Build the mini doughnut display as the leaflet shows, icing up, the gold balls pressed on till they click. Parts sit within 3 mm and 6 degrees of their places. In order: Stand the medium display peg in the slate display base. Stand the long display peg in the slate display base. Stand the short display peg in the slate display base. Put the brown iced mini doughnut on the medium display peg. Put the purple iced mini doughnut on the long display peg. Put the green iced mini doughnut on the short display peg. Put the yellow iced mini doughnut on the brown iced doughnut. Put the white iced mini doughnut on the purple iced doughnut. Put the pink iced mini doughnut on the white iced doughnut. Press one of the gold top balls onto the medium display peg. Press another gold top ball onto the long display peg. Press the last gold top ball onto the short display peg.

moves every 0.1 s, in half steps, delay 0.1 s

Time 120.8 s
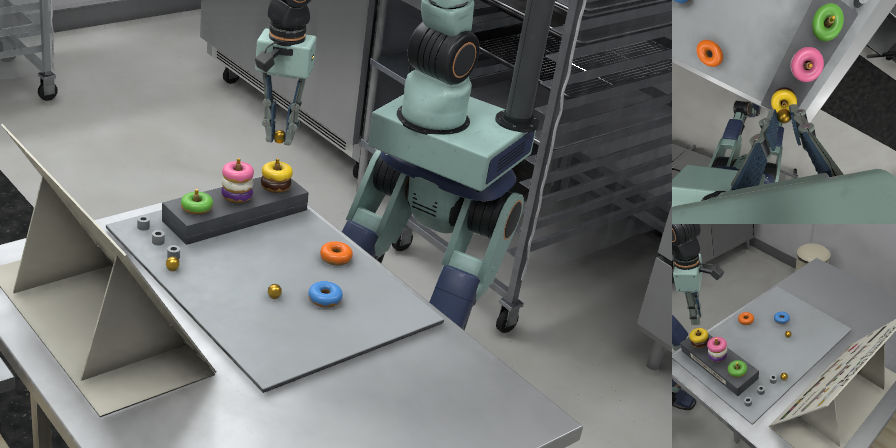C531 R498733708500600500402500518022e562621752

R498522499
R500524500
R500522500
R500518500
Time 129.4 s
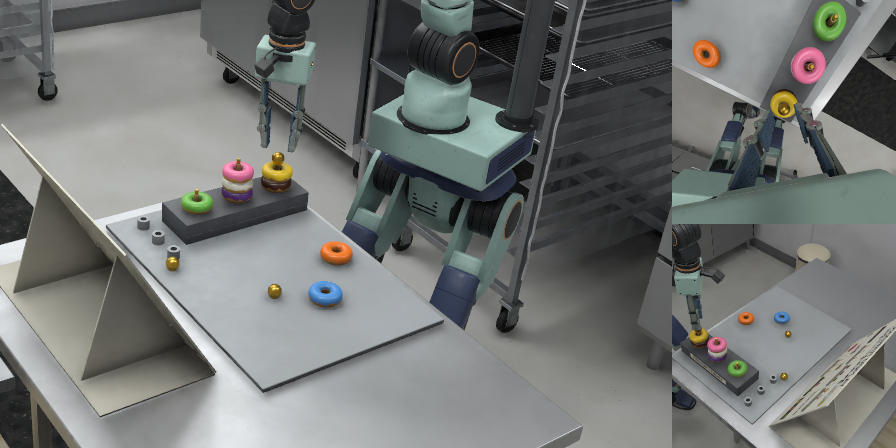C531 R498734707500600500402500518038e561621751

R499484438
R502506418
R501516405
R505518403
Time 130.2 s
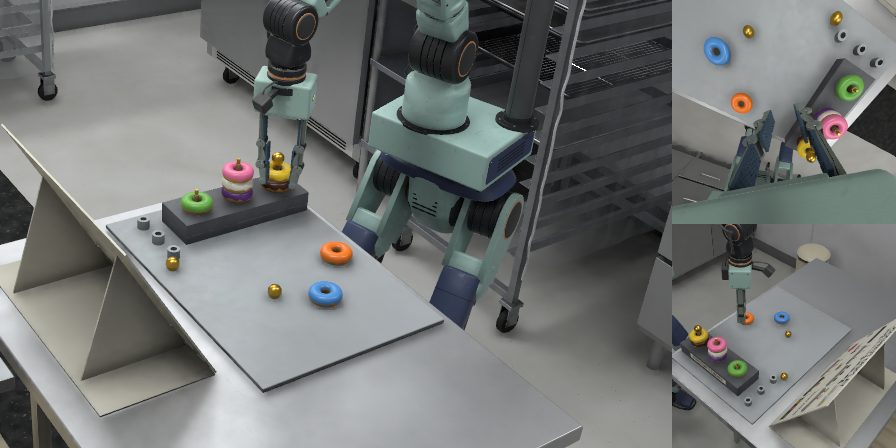C531 R500735671500600501402500518038e553628732

R504514405
R505514403
R508514403
R508520405
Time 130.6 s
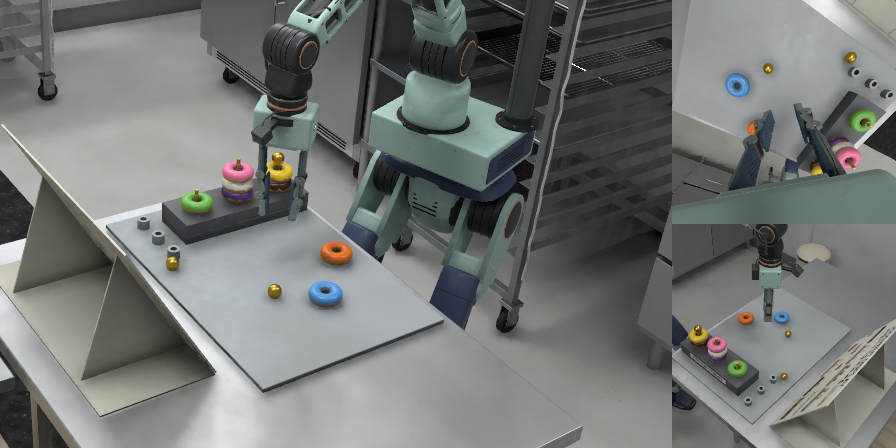C531 R501739650500600501402500518038e548636718

R506538419
R502558435
R499568463
R499570484
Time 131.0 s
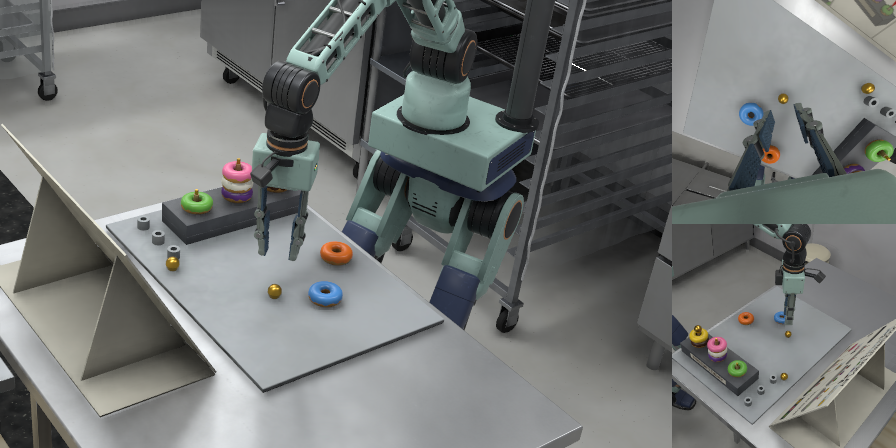C531 R502748634500600501402500518038e545647705

R497562498
R496554502
R499544502
R502534501
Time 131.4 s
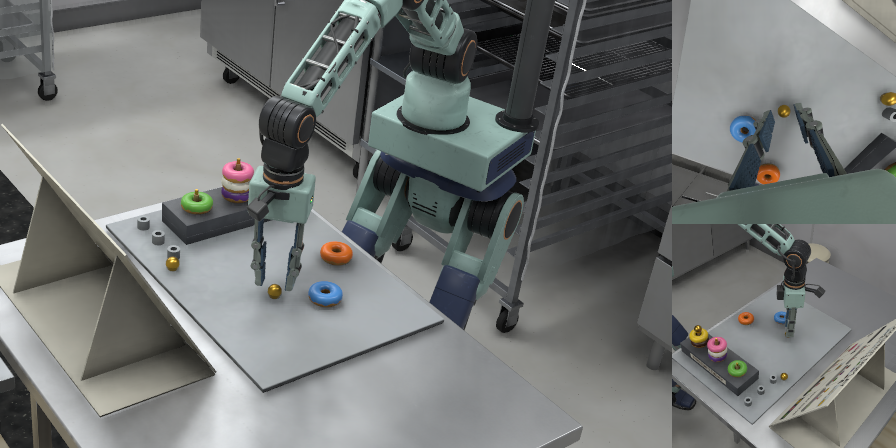C531 R501761633500600501402500518038e543653701

R502524501
R500516500
hold
R500502500
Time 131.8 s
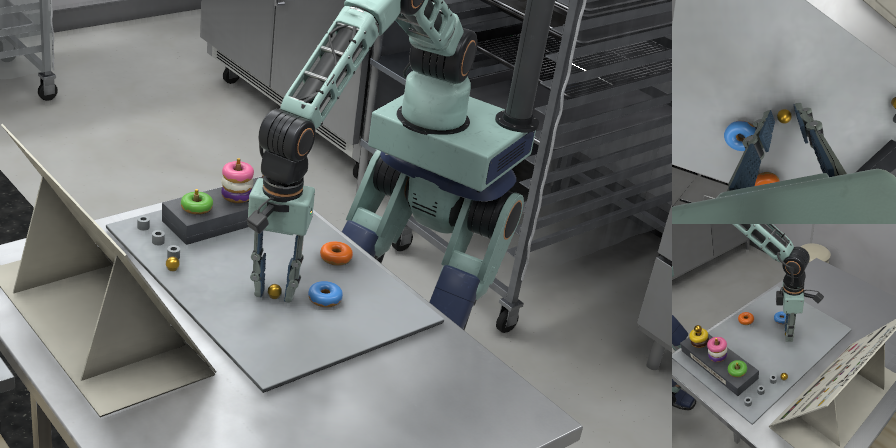C531 R501766633500600500402500518038e542655699

hold
hold
hold
R500500500500500500493
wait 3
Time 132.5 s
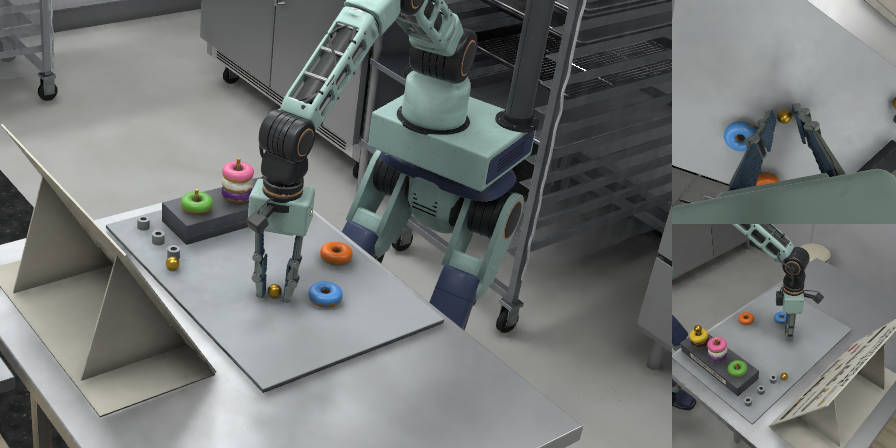C531 R501766633500600500402500518031e542655699

R500500500500500500496
hold
R500500500500500500473
hold
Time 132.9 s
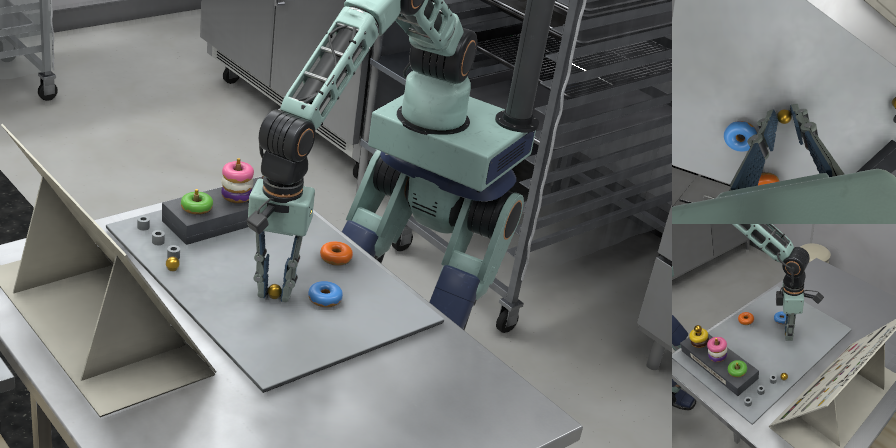C531 R501766633500600500402500518027e542655699

hold
hold
hold
hold
R499494502
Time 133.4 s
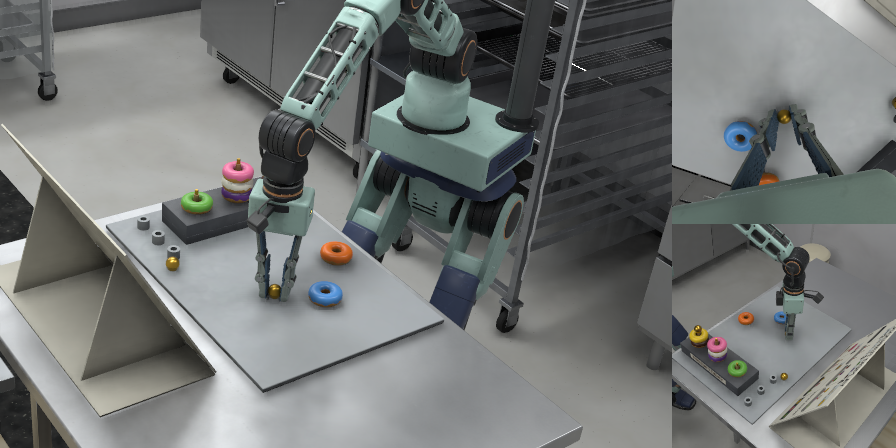C531 R501766633500600500402500518022e542655699

R500486503
R500476503
R500470500
R500458500
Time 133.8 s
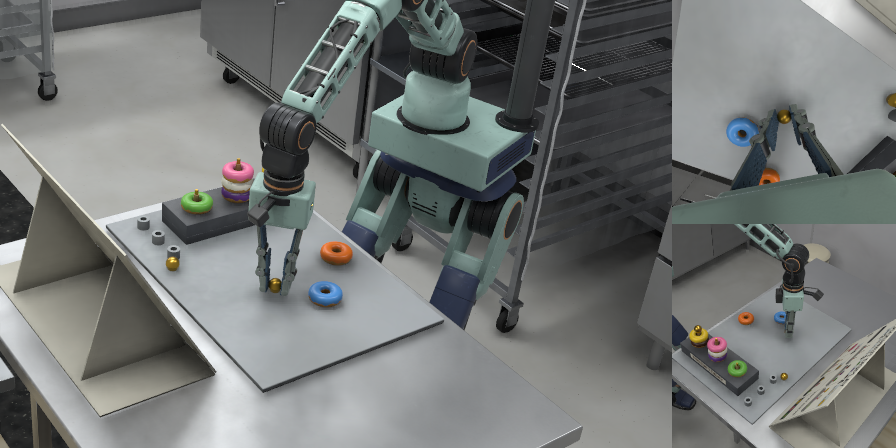C531 R501762633500600500402500518022e543653700

R500450500
R500440500
R498432499
R498422503
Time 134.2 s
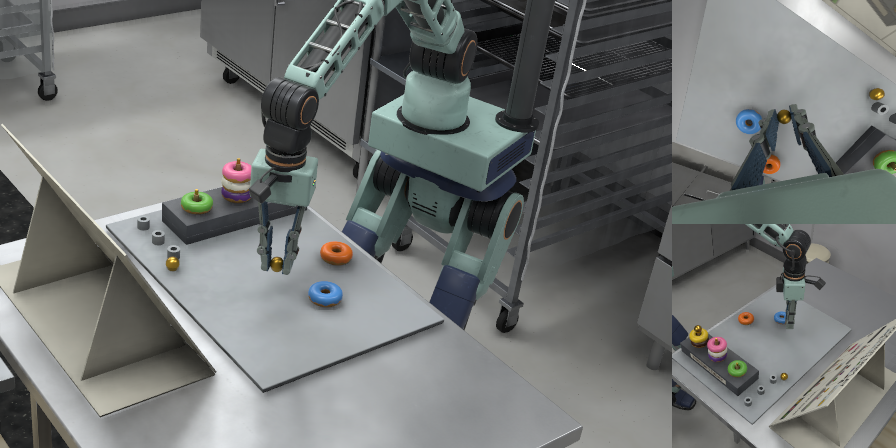C531 R501751633500600500402500518022e544650703

R495418514
R487430535
R480446557
R474468572
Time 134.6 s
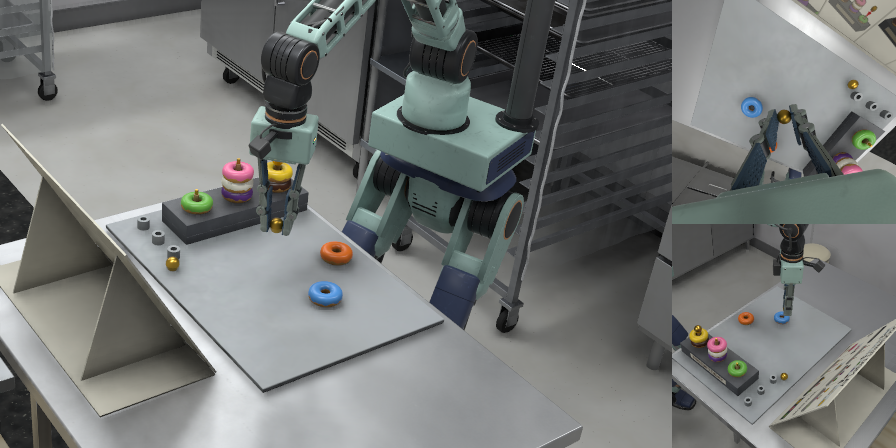C531 R500735638500600500402500518022e546644709

R472480581
R473486584
R474486582
R474488582
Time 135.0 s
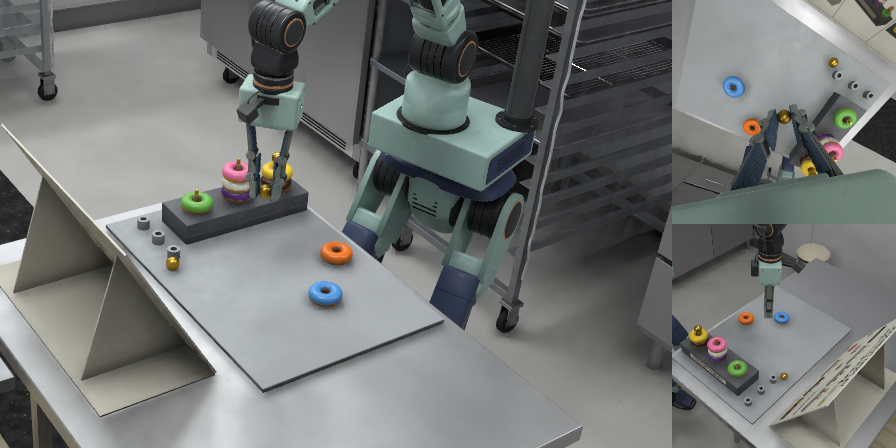C531 R494730656500600499402500518022e546635720

R473488584
R472486585
R473486584
R476488576
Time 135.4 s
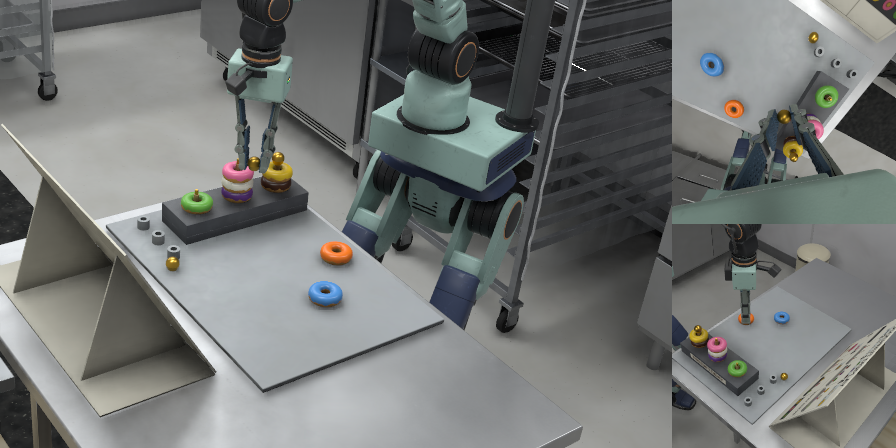C531 R488727674500600499402500518022e548630731

R478488570
R479490561
R482494553
R486496541
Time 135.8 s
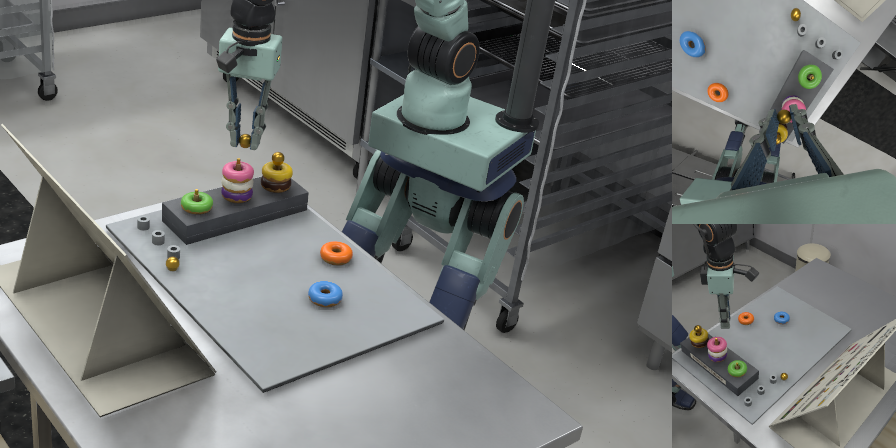C531 R483725689500600500402500518022e549627738

R489498534
R491504520
R494508508
R499508502
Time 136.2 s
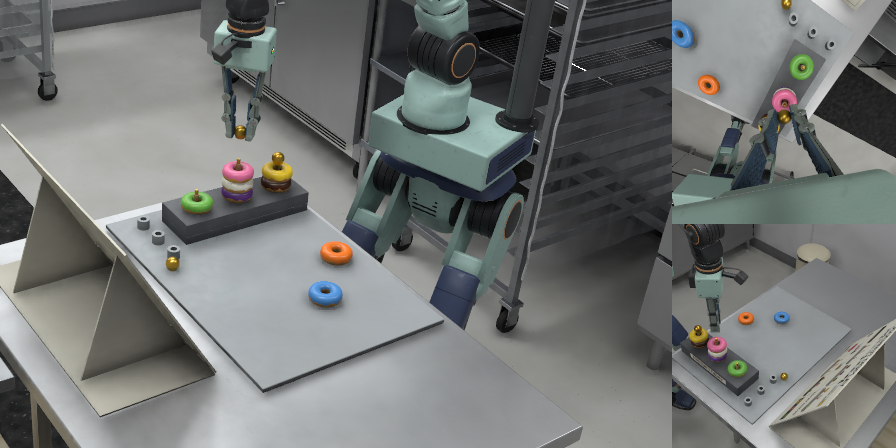C531 R481725695500600500402500518022e550626741

hold
hold
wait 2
R500502500
R501506498
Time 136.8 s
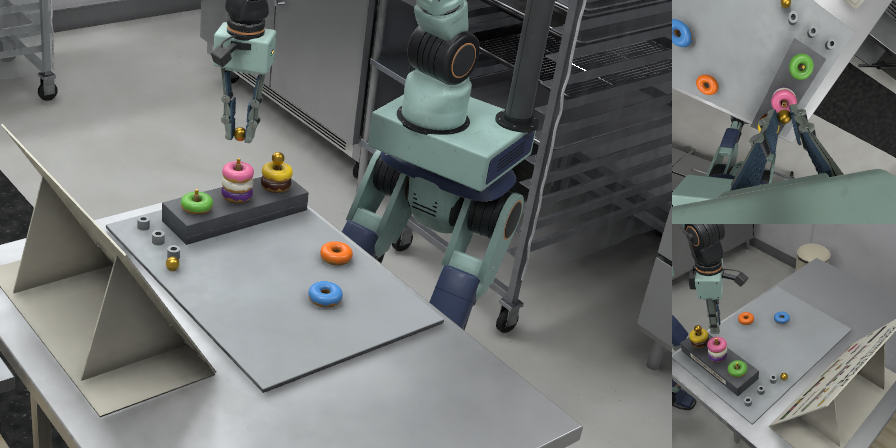C531 R481726695500600500402500518022e549626741

R501512498
R501518498
R498524499
R498528499
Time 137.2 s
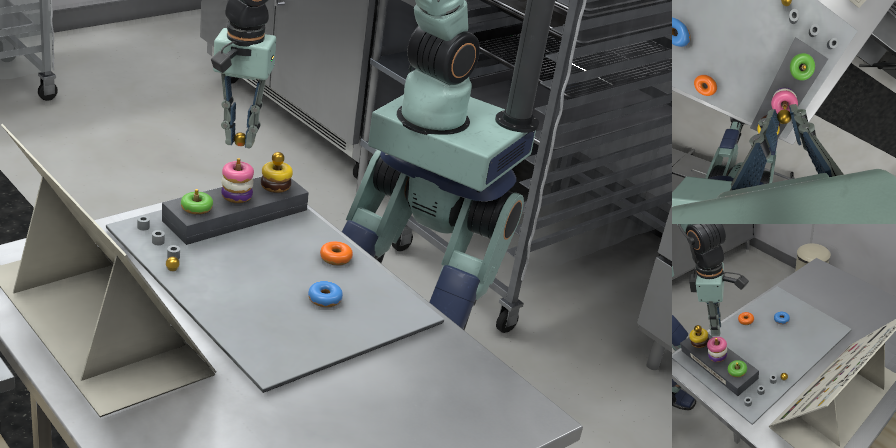C531 R481729694500600500402500518022e549626740

R500524500
R500520500
R500514500
R499510502
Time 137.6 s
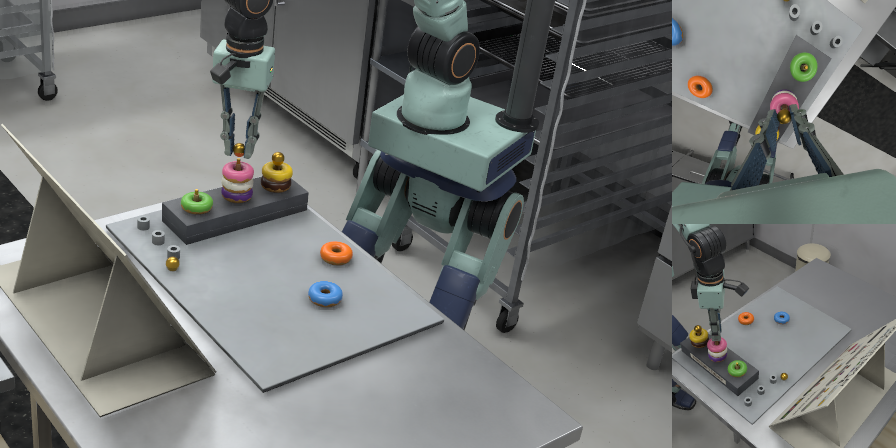C531 R481734694500600500402500518022e547627739

hold
hold
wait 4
R500502500
R500504500
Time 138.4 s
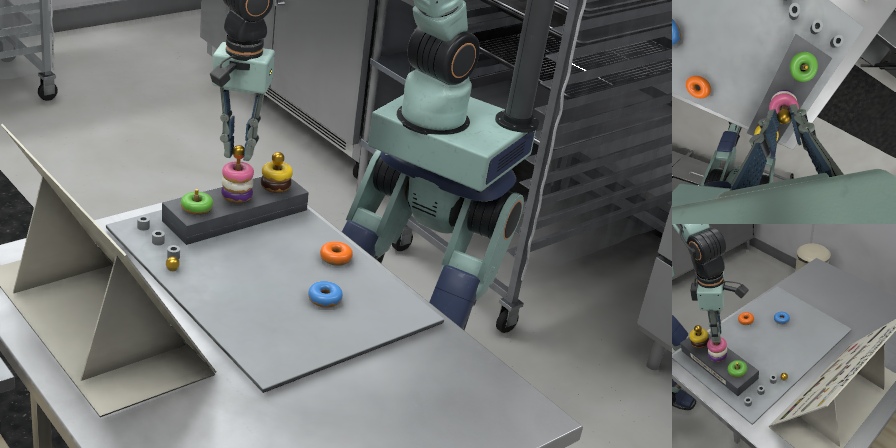C531 R481735695500600500402500518022e547627739

R500506500
R500504500
R500504500
R500506500
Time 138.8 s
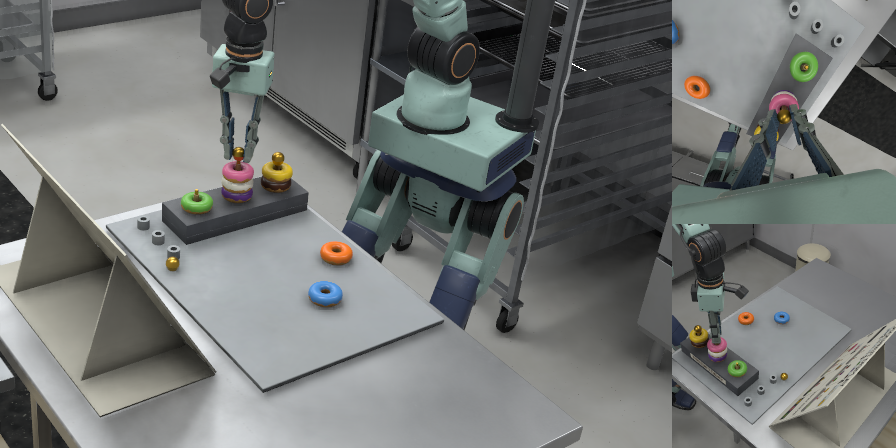C531 R481736695500600500402500518022e547628738

R502506501
hold
R500500500
hold
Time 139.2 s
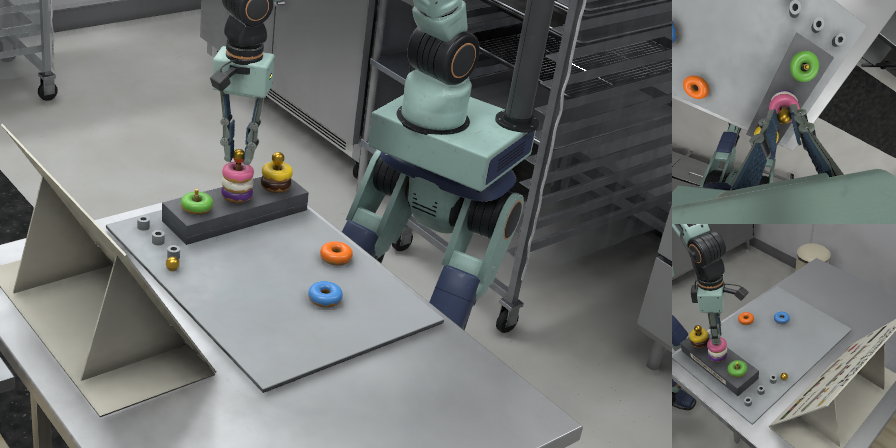C531 R481737695500600500402500518022e547628738

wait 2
R500502500
R500506500
R500508500
R500508500
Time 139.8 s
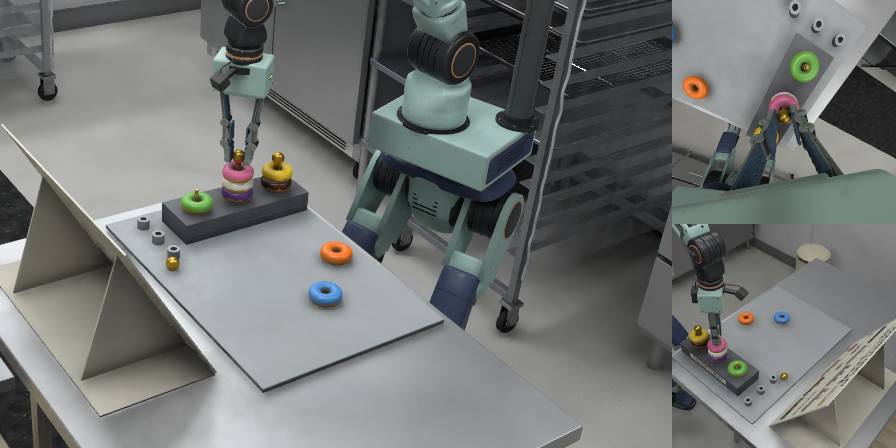C531 R481737695500600500402500518022e546628738

R500508500
R500510500
R500512500
hold
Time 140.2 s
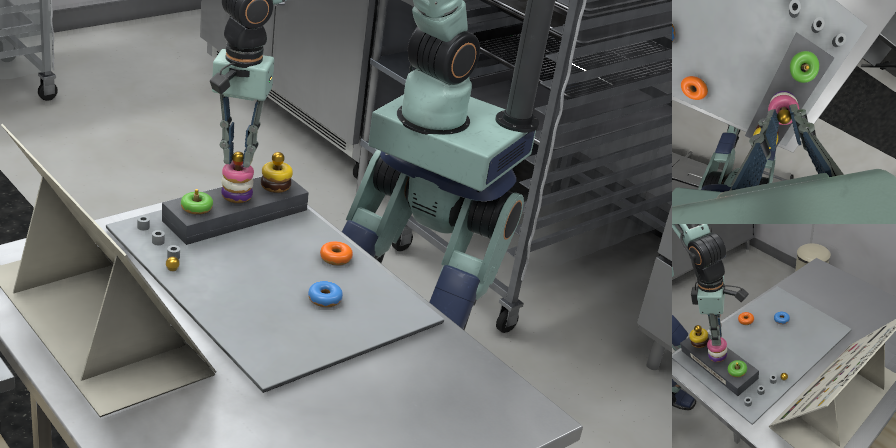C531 R481738695500600500402500518022e546628738

R502514501
hold
hold
hold
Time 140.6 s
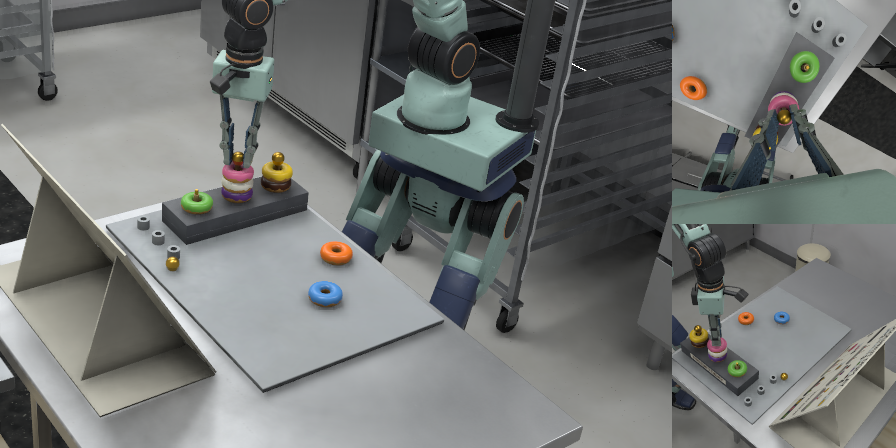C531 R481739695500600500402500518022e546628738

hold
R501504498
R501496498
R501490498
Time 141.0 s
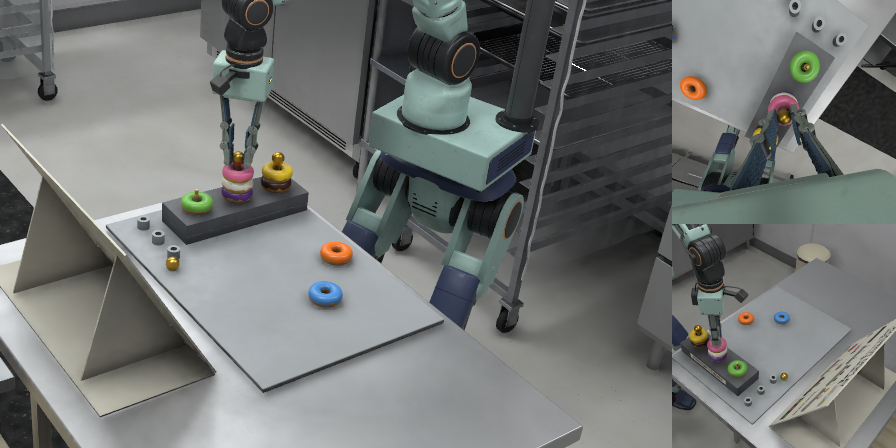C531 R481739695500600500402500518022e546628738

R500484500
R500484500
R500484500
R500488500
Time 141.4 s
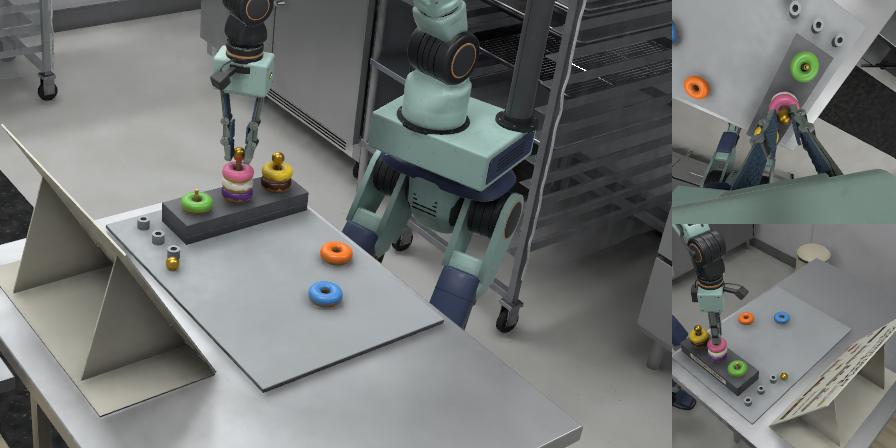C531 R481736695500600500402500518022e547628738

R500490500
hold
hold
hold
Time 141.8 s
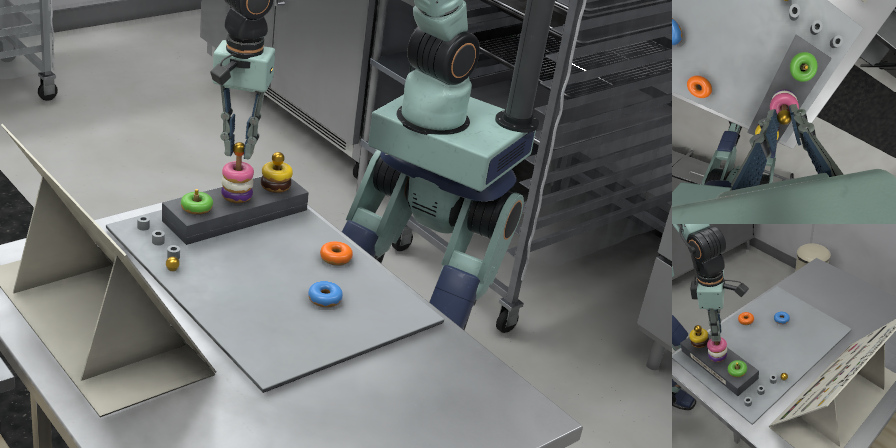C531 R481734695500600500402500518022e547627739

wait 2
R497506500
R497512500
R500516500
R500516500
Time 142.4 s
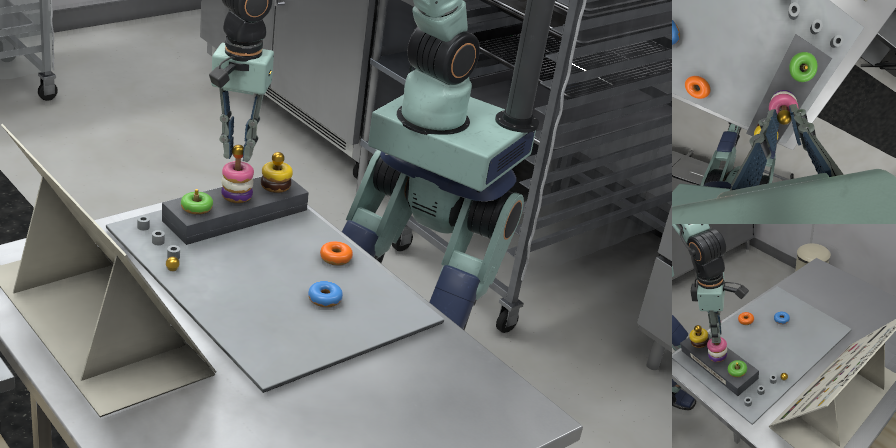C531 R480736695500600500402500518022e547628738

R500516500
R500512500
R502510501
R502506501
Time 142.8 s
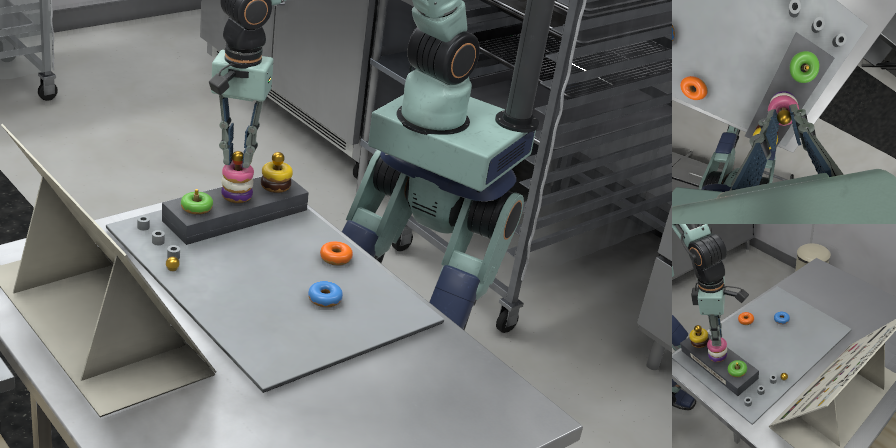C531 R480739695500600500402500518022e546628738

hold
R500506500
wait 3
R500506500500500500516
hold
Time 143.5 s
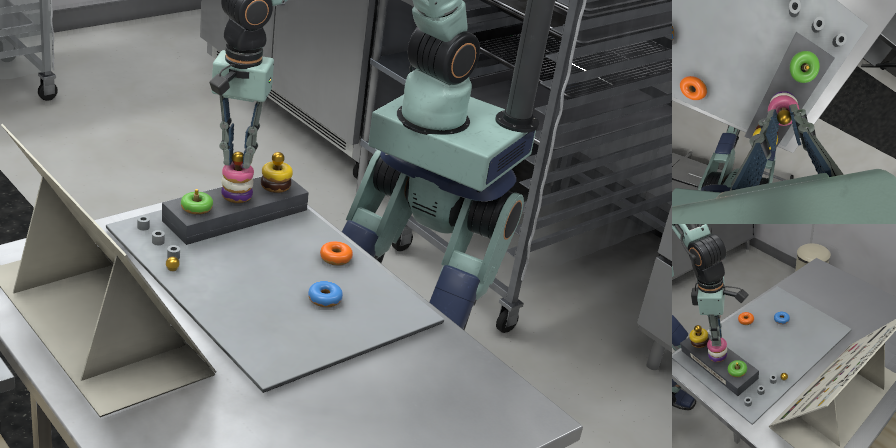C531 R481739695500600500402500518022e546628738

hold
hold
R500498500
hold
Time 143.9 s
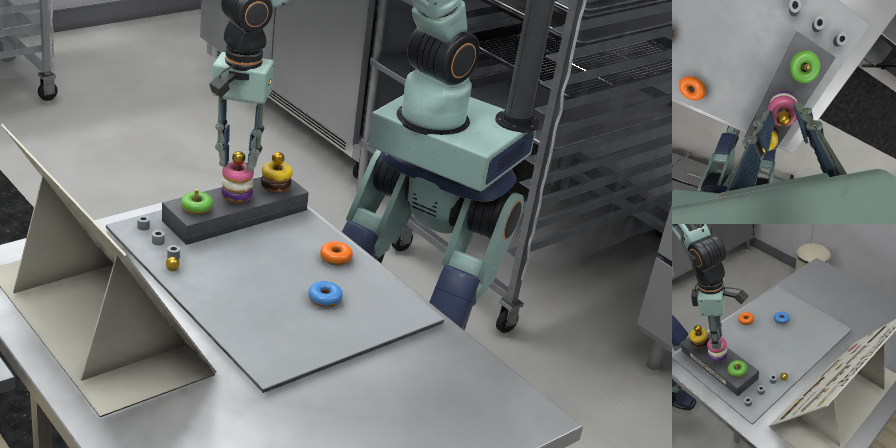C531 R481739695500600500402500518038e546628737

hold
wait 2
R500494500
R500488500
R500480500
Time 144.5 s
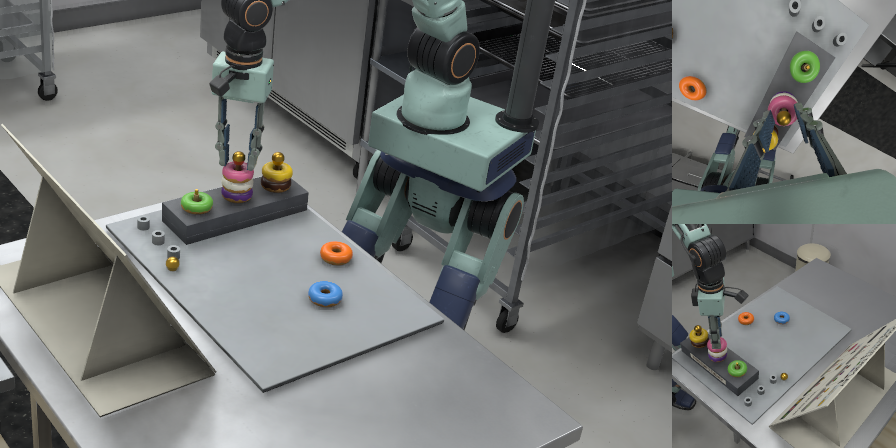C531 R481739695500600500402500518038e546628738

R500470500
R500460497
R496458492
R484470474
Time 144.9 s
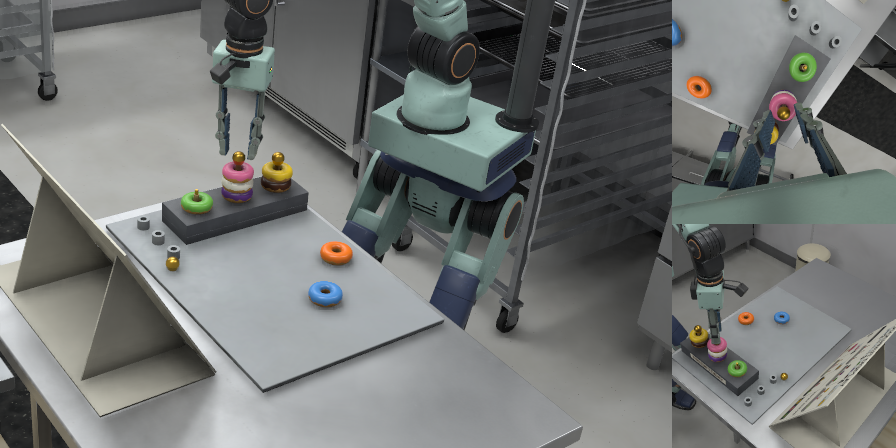C531 R481733695500600500402500518038e548627739

R475490453
R467512435
R463522427e460538442
R461526424
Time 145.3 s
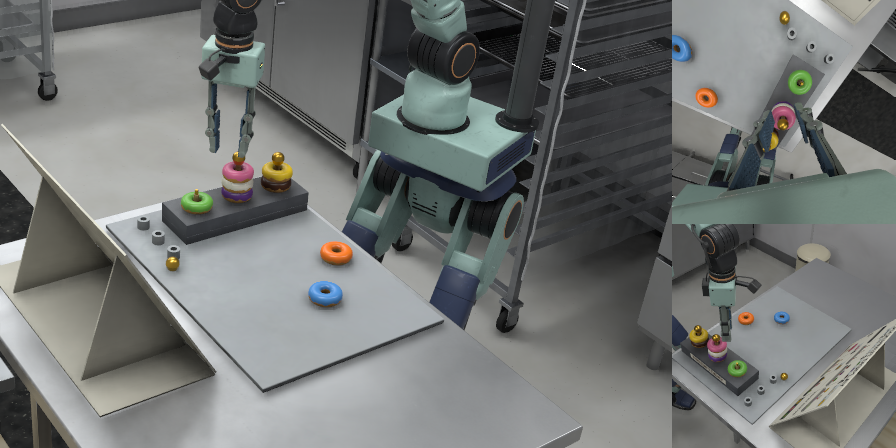C531 R476730685500600500402500518038e543630734

R462526422
R461528424
R460530421
R460530418
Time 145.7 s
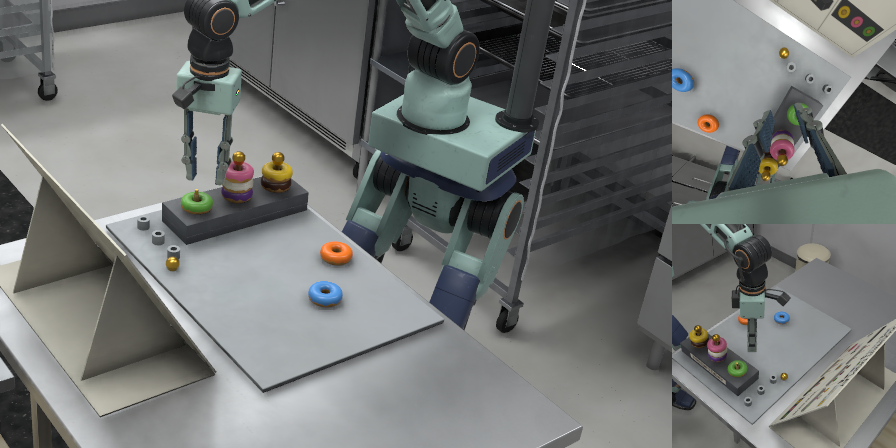C531 R467735669500600501402500518038e533641721

R462532419
R470546432
R477560449
R486566471
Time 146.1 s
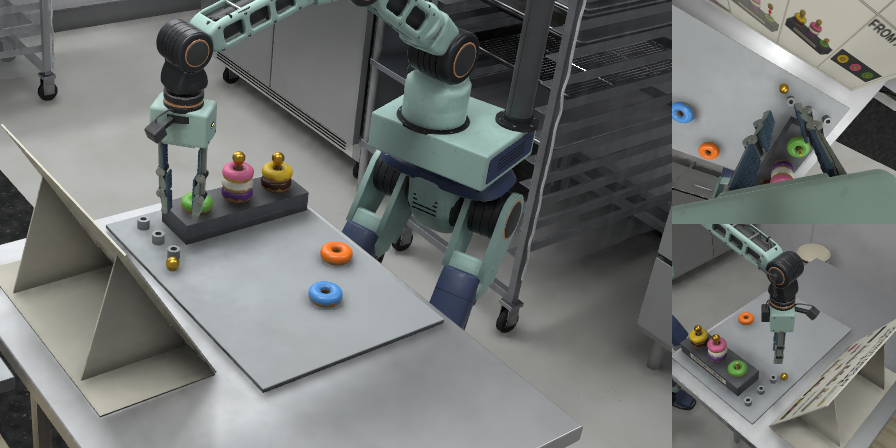C531 R459743652501600501402500518038e524658709

R493564490
R496560499
R499554502
R499542502
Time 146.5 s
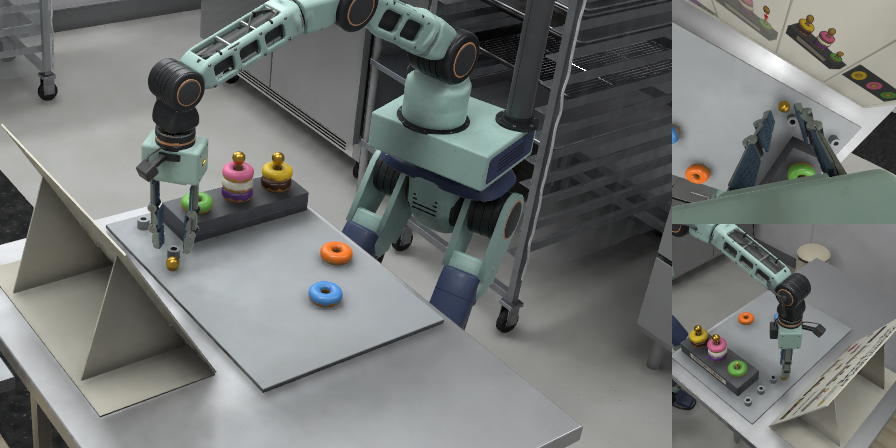C531 R457757648500600501402500518038e521666705

R499532502
R499524502
R500516500
R500508497
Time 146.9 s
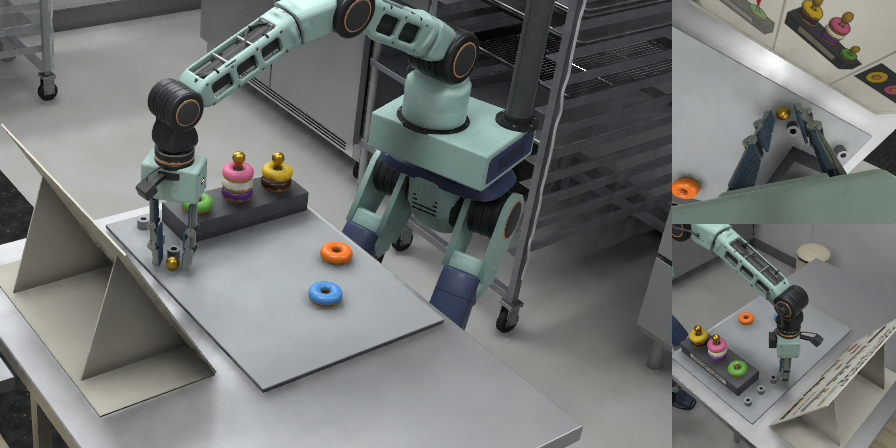C531 R457765649500600500402500518038e520669705

hold
R500500500
hold
hold
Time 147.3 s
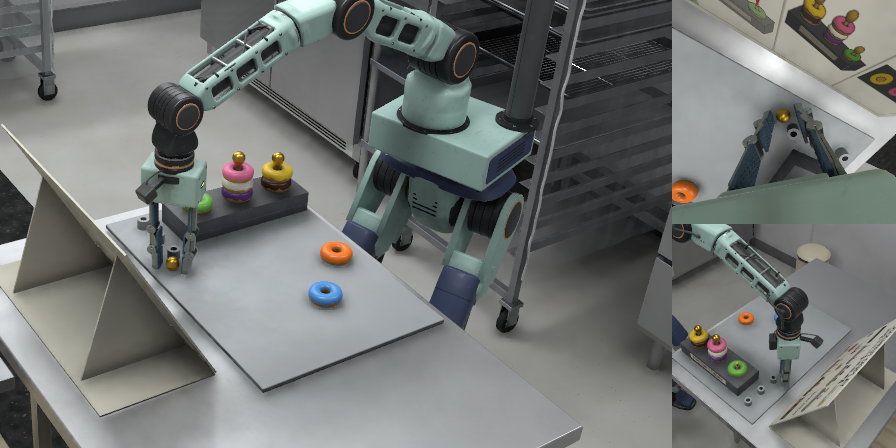C531 R457766648500600500402500518038e520669704

hold
R500500500500500500493
R501500498
hold
hold
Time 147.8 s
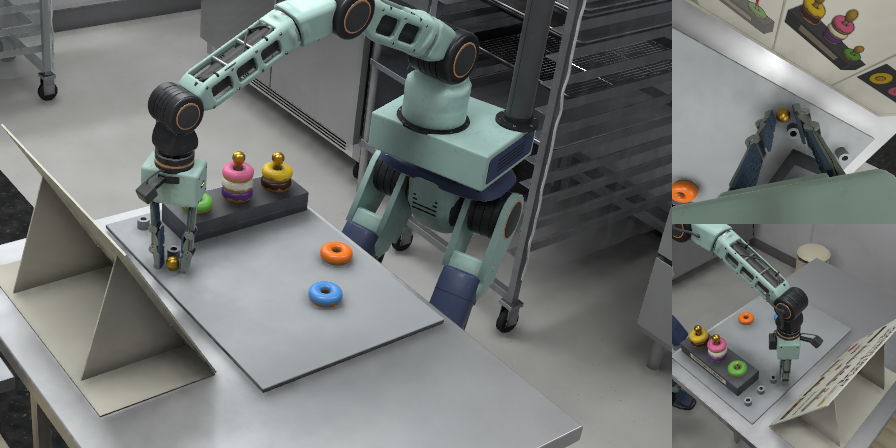C531 R457766648500600500402500518031e520669704

R500502500500500500496
hold
R500500500500500500473
hold
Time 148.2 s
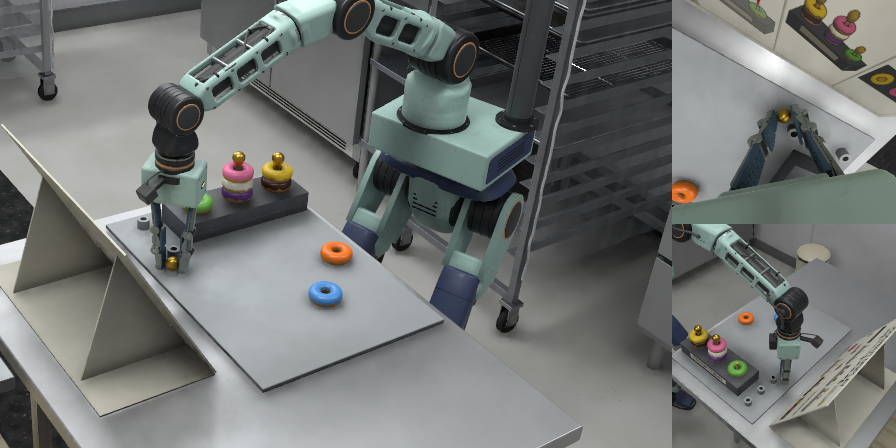C531 R457766648500600500402500518027e520669704

hold
hold
hold
hold
R502494501
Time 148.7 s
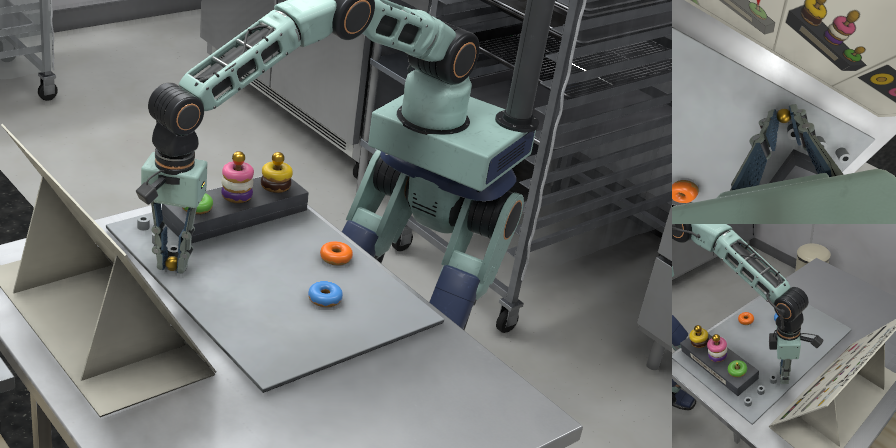C531 R457766648500600500402500518022e520669704

R502488501
R501478498
R501470498
R500460500
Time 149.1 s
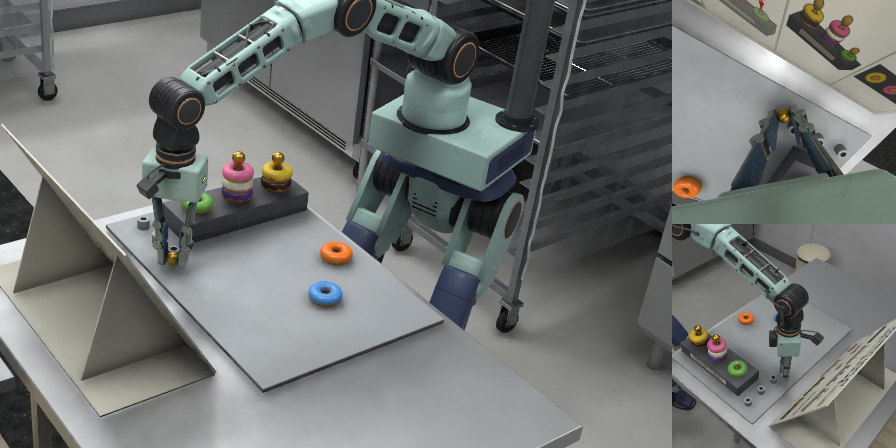C531 R458762648500600500402500518022e520668705

R500454503
R499444502
R500438503
R505432511
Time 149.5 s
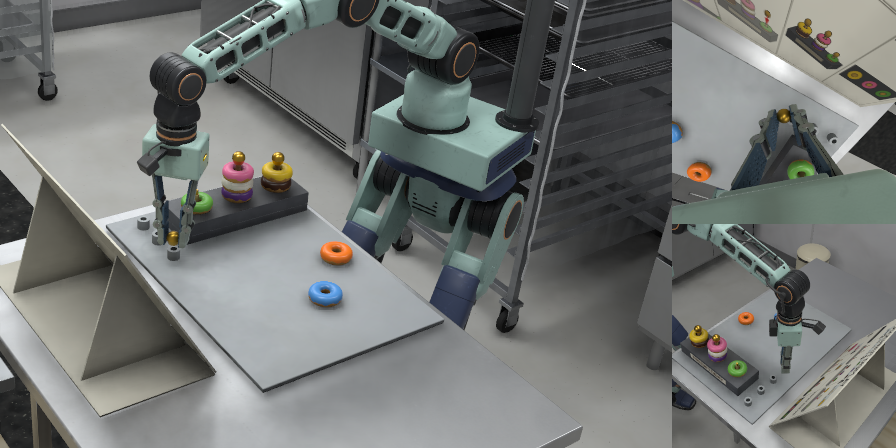C531 R458751648500600500402500518022e521664706

R507430522
R509444543
R511466561
R511480571
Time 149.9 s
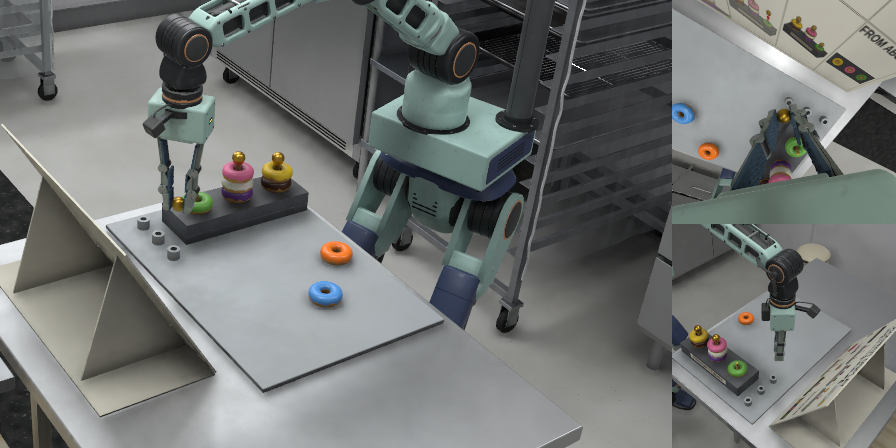C531 R459739655499600500402499518022e525656711

R510486576
R511490574
R512490567
R511490561
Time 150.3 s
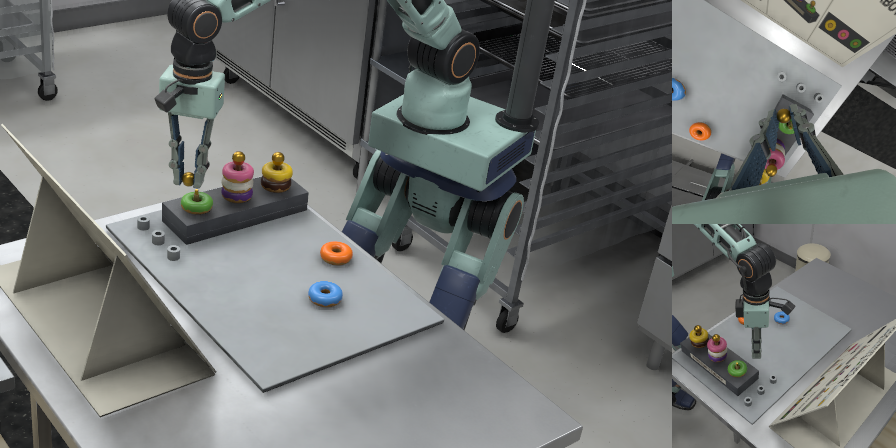C531 R462736671500600499402500518022e530644721

R508494552e518478520
R507498539
R508502527501500498500
R505506518
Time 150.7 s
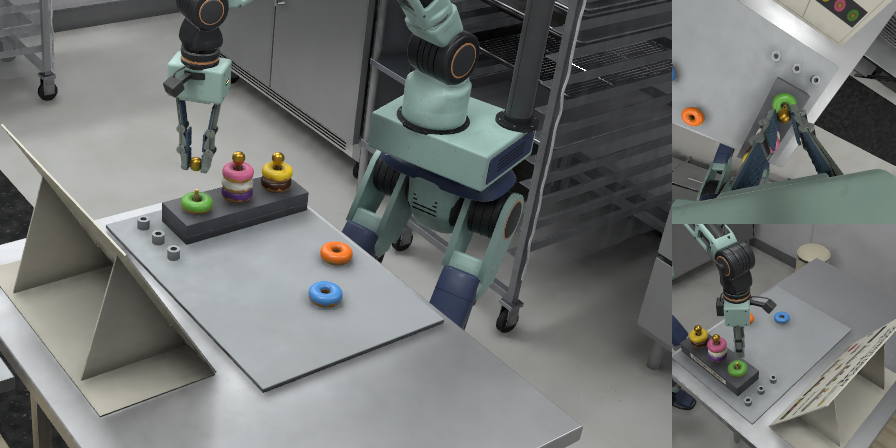C531 R463735681500600500402500518022e534638727

R501510508
R499508502
hold
R500500500
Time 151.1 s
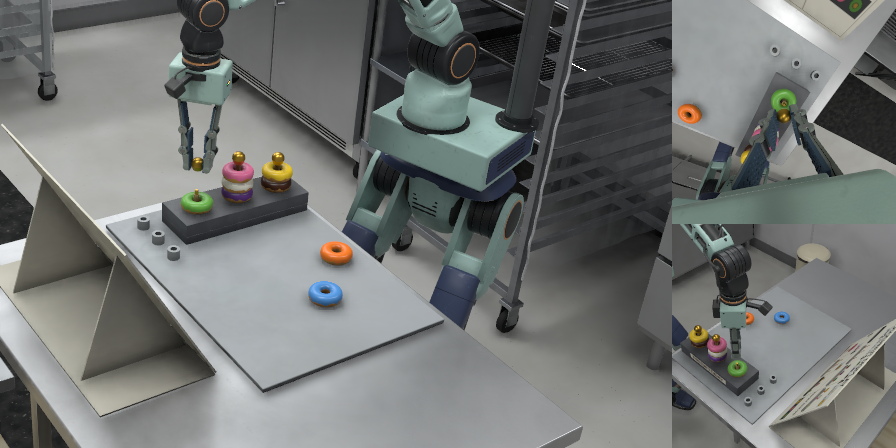C531 R464736683500600500402500518022e534638727

hold
hold
hold
R500504500
R500508500
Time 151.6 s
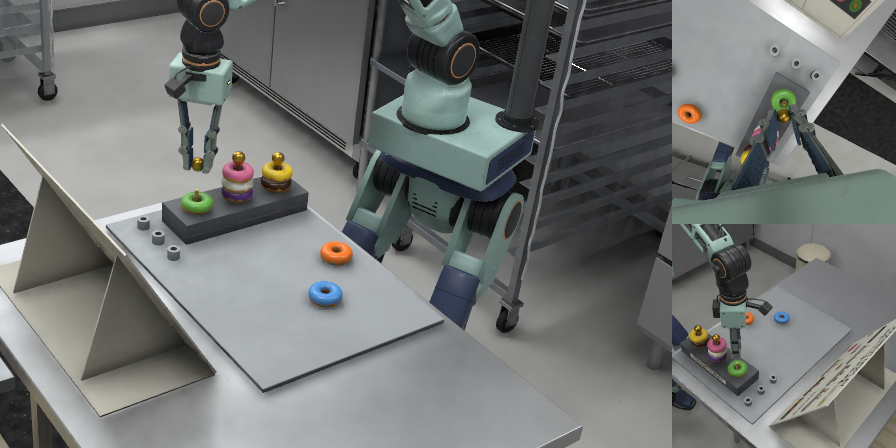C531 R464736683500600500402500518022e534638727

R500512500
R498516499
R500524500
R500528500
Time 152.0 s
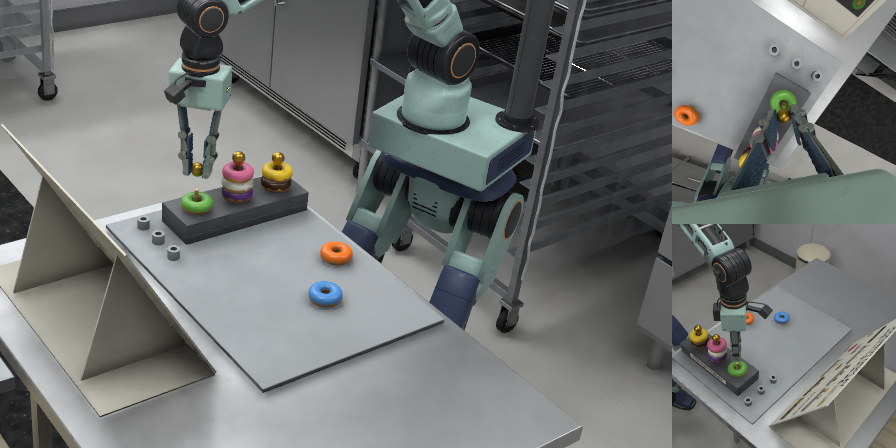C531 R464739683500600500402500518022e533638727

R500526500
R500522500
R500516500
R500510500
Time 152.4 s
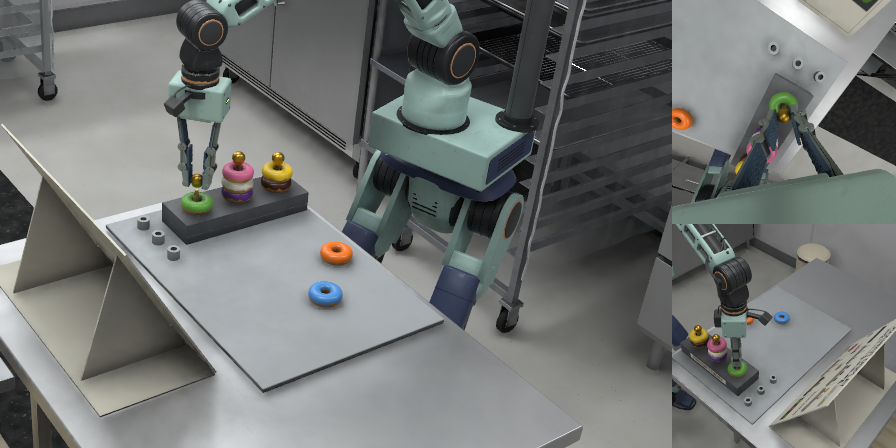C531 R464745683500600500402500518022e532640726

hold
hold
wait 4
R498502499
hold
